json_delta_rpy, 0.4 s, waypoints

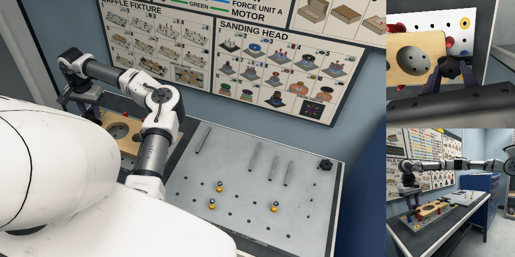R 672 431 109, 0 -1 -100, -16 99 -1, 39. Base. Camera 97 -208 887, 62 27 -74, 39 -92 0

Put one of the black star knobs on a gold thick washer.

{"arm": {"position": {"x": 0.2, "y": -0.1, "z": -7.0}, "grip": 0.23}}
